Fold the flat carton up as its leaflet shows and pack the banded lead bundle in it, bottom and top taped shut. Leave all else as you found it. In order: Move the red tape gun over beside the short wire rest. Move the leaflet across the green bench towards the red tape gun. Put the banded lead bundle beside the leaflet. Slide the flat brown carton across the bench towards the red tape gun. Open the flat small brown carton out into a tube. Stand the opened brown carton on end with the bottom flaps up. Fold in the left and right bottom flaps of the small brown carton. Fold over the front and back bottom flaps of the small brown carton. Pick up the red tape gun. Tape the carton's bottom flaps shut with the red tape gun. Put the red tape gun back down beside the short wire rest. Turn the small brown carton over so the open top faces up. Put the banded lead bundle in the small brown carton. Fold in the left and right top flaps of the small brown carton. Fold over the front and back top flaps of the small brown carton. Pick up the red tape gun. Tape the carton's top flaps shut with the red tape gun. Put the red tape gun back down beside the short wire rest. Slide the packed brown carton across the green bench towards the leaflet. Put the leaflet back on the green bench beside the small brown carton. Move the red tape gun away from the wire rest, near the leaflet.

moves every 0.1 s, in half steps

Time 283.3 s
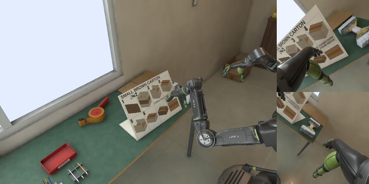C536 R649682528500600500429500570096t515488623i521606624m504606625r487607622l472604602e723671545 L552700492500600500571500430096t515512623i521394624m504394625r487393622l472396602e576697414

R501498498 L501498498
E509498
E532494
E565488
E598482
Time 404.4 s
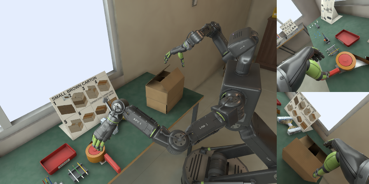C536 R551654539492600504408491539096t515488623i521606624m504606625r487607622l472604602e624619589 L444692411491599510576500565052t515486624i521420626m504420625r488419622l472417609e531666385

L504582503e511532490
L505566502500500500500e506524495
L504536503
hold
hold
hold
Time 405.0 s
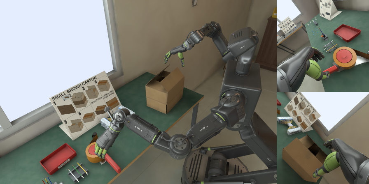C536 R551654539492600504408491539096t515488623i521606624m504606625r487607622l472604602e624619589 L445704411491599510576500565052t515487624i521420626m504420625r488419622l472417609e533671383

hold
hold
L504496503
hold
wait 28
L505528497
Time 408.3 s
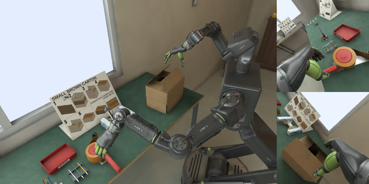C536 R551654539492600504408491539096t515488623i521606624m504606625r487607622l472604602e624619589 L445705412491599510576500565052t515487624i521420626m504420625r488419622l472417609e533671383

L507558497
L507570497
L506570499
L507570501
L506566504
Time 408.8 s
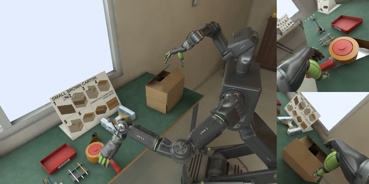C536 R551654539492600504408491539096t515488623i521606624m504606625r487607622l472604602e624619589 L446725411492599510576500565052t515487624i521420626m504420625r488419622l472417609e535678382

L504552503
L503534501
L504514500
hold
L503498501
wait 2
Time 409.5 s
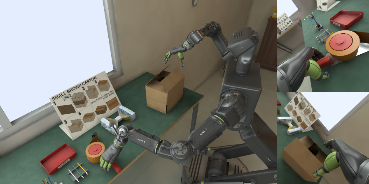C536 R551654539492600504408491539096t515488623i521606624m504606625r487607622l472604602e624619589 L446731411491599510576500565052t515487624i521420626m504420625r488419622l472417609e536681383

Lt500495500i500505500m500505500r500505500l500505500
L501496502
Lt500495500i500505500r500505500l500505500
L503496501t500496500i500506500m500505500r500505500l500505500
Lt500496500i500506500m500504500r500505500l500505500
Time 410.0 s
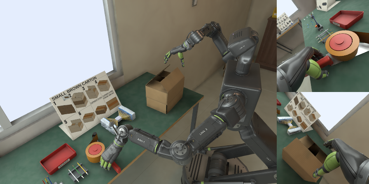C536 R551654539492600504408491539096t515488623i521606624m504606625r487607622l472604602e624619589 L446731411491599510576500565039t515481625i521427626m504426625r488426622l472424609e536681383

Lt500496500i500506500m500505500r500505500l500505500
Lt500496500i500506500m500504500r500505500l500505500
Lt500496500i500506500m500504500r500505500l500505500
Lt499495500i500506500m500504500r500505500l500505500
Lt499495500i500507500m500504501r500505500l500505500
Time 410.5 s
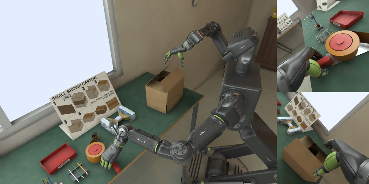C536 R551654539492600504408491539096t515488623i521606624m504606625r487607622l472604602e624619589 L446731411491599510576500565027t515475625i521436626m504432625r488433622l472431609e536681383

Lt500495500i500507500m500504501r500505500l500505500
Lt500495500i500502499m500505500r500505500l500505500
Lt500499500i500500499m500506500r500505500l500505500
Lm500506499r500505500l500505500
L503496501m500506500r500501500l500505500
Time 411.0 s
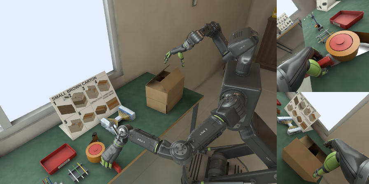C536 R551654539492600504408491539096t515488623i521606624m504606625r487607622l472604602e624619589 L446731411491599510576500565020t515473625i521438626m504439626r487439622l472439609e536681383

Lt500496499i500501500m500501500r500501499
Lt501484496i500506498m500502499r500502499
L502496499t503473491i500512496m500504497r500504499
Lt503467487i499515494m500507496l501502499
Lr501504498l501503499
Lt503470488i499515494m500507497r501505498
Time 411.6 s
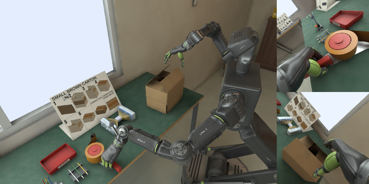C536 R551654539492600504408491539096t515488623i521606624m504606625r487607622l472604602e624619589 L446731411492599510576500565014t516469624i520439625m504441625r487441622l472441609e536681383

Lt502472489i500516494
L503492501t501477491i500518494r500501500l501504499
L503492501t500491497i500514495m500502500l500501500
Li499515494r500500501
Li499516494m500502500r500501500
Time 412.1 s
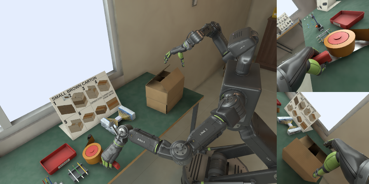C536 R551654539492600504408491539096t515488623i521606624m504606625r487607622l472604602e624619589 L446731411491599510576500566000t517455620i521444624m504448622r488445620l473444609e536681383

Lt500487495m500502499l500501500
Lr500502499
Li499516493m501502499r500501500
L501484502
L501460502
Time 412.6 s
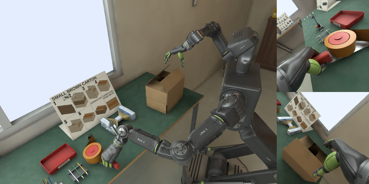C536 R551654539492600504408491539096t515488623i521606624m504606625r487607622l472604602e624619589 L446731411492599510576500566000t516456621i522445624m504450622r488446620l473445609e536681383

L501442502r500501500l500501500e495476494
L501436502
L501446502
L501470502
L503490501502502504500t499486495i497516493r500501500l501501500
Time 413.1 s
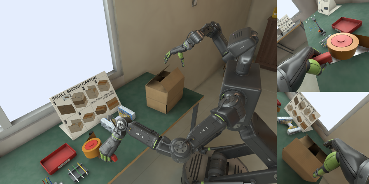C536 R551654539492600504408491539096t515488623i521606624m504606625r487607622l472604602e624619589 L446718411492599510576499565000t516456621i523446624m505450622r488447620l473446609e535676382

hold
hold
L502492499t499491497i500512496m500502498r500502498l501500499
Lt501486495i500511495m500510493r501511494l505509496
Lt503482493l505508496
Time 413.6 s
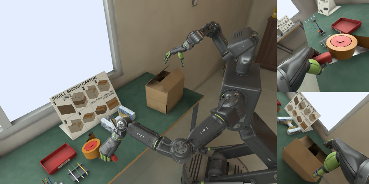C536 R551654539492600504408491539096t515488623i521606624m504606625r487607622l472604602e624619589 L446718411492599510576500565000t515457622i521444625m505451621r488451618l475448608e535676382

Lm500510493r502510494l503506498
Li500512495m499510492r502510493l500501500
Lt500484493m500510492r501509492l499499501
Li500514495m501509492r501509492
Lm501509492r502508492
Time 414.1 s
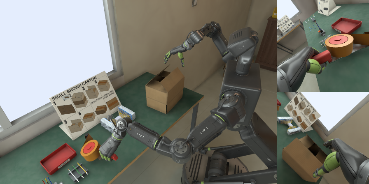C536 R551654539492600504408491539096t515488623i521606624m504606625r487607622l472604602e624619589 L446718411492599510576500565000t518455622i522444624m505460614r490465609l476453606e535676382

Lm500509491r503508492l501500500
hold
hold
Ll502502499
Ll502503498
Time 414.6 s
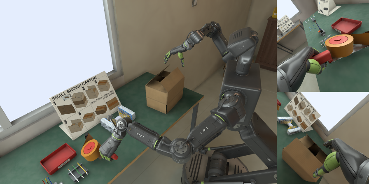C536 R551654539492600504408491539096t515488623i521606624m504606625r487607622l472604602e624619589 L446718411492599510576500565000t518456622i523446624m505464610r492470604l476453606e535676382

L502496504l503504498
Ll503504498
Lr501503497l503503498
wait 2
Lt498492497i498508497m500501497r499499499l501498500
Lt496514501i498511495m500504494r499502496l502503497
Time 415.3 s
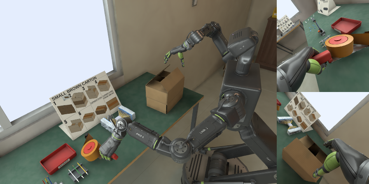C536 R551654539492600504408491539096t515488623i521606624m504606625r487607622l472604602e624619589 L446719412492599510576500565000t517457622i522446624m505464610r492469603l478457604e535676382

Lt495518502
Lt495524503
Lt496524501i499504498r500501498
Lt496524500r499501498
Lt496518498i499503498r499501498l502500500
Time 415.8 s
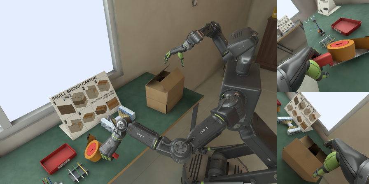C536 R551654539492600504408491539096t515488623i521606624m504606625r487607622l472604602e624619589 L446719412492599510576500565016t511492625i520454620m505467606r491472599l479461601e535676382

Lt497509499i500504498
Lt498502499i500504498r499501498
hold
hold
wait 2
Lt504501500i500503497m500498498r501498499l501498499
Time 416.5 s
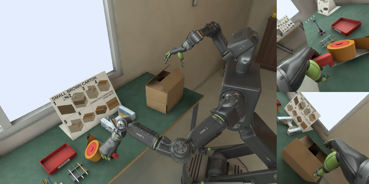C536 R551654539492600504408491539096t515488623i521606624m504606625r487607622l472604602e624619589 L446719412492599510576500565020t509496623i520455619m505468606r490472598l479460601e535676382

Li500504497m500503495r502502495l504506495
Ll504507494
Ll504507494
Li499504498m500502497l504506494
Ll504504494
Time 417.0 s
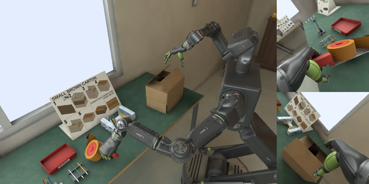C536 R551654539492600504408491539096t515488623i521606624m504606625r487607622l472604602e624619589 L446719412492599510576500565019t513497624i520457618m505469604r491473594l481469594e535676382

Ll504503495
Li500502499m500501498r500500499l503502496
hold
Lt499500500l504502495
Ll505503494
hold
Lr501500498
Li500502497m500498498r500498498l502496500
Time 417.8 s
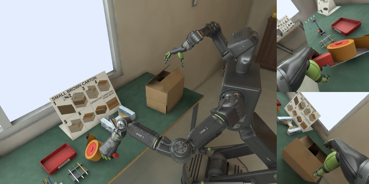C536 R551654539492600504408491539096t515488623i521606624m504606625r487607622l472604602e624619589 L446719412492599510576500565019t512497624i520457618m505469603r492473593l481471590e535676382

Li500504497m500502495r500502494l503500497
hold
hold
Lr500502497l503500498
Lm500501498r500502498
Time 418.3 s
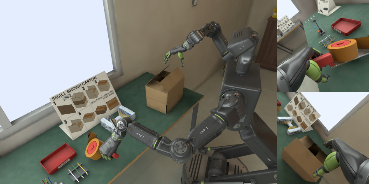C536 R551654539492600504408491539096t515488623i521606624m504606625r487607622l472604602e624619589 L446719412492599510576500565018t512497624i522459616m505470601r492474590l481470589e535676382

hold
hold
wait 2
Lt500496501m500496500r500498500l502496500
Lt502480501i498503497m500502495r500502494l503501496
Lt501481502
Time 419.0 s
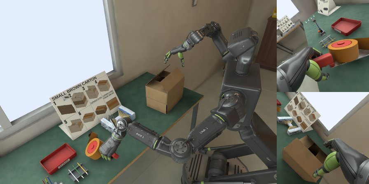C536 R551654539492600504408491539096t515488623i521606624m504606625r487607622l472604602e624619589 L446719412492599510576500565013t512492624i522459616m505468601r492472591l480468589e535676382

Lt503473497m500504494
Lt505470492m500502496l504501497
Lt505471491i499502498
Lt504473488
Lt503473486i498504496l504500498
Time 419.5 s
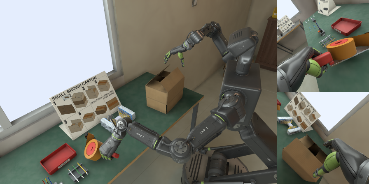C536 R551654539492600504408491539096t515488623i521606624m504606625r487607622l472604602e624619589 L446719412492599510576500565000t517464622i521457616m505469599r492474589l481470587e535676382

hold
Lt503476488
Li497507495
hold
hold
Lt500490498i497508494m501500497r500499497l502498498
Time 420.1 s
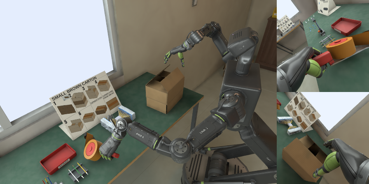C536 R551654539492600504408491539096t515488623i521606624m504606625r487607622l472604602e624619589 L446719412492599510576500565000t517463621i522456615m505469599r492474588l481470587e535676382

Lt499490500i496509493m500505491r500502493l504502495
hold
Lm500506491
Lt500487497m501505491
Li498507495
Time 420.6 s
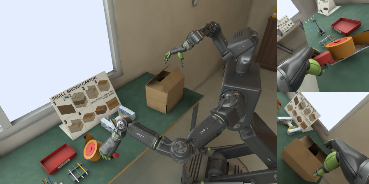C536 R551654539492600504408491539096t515488623i521606624m504606625r487607622l472604602e624619589 L446719412492599510576500565000t517465624i521457614m505469597r491473587l481470586e535676382

hold
hold
hold
Lt499492499i499506497m500503494r500501496l504500498
Lt502478492i499509493m500503493r500503492l504501495
hold
